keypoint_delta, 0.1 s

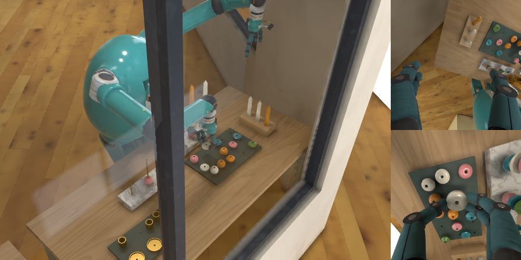R 63 1316 1376, 0 100 0, -60 0 80, 33, tips 0 -24 146, 12 27 146, -12 25 146. L 277 1037 1753, 0 100 0, -44 0 -90, 126, tips 0 75 145, 12 -74 147, -12 -74 147. Base. Camera 1432, 1 67 75, 100 -1 0

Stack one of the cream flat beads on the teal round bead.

R484475478491500513505500485t500508498i500492498m500493498 L500500500 B500500500
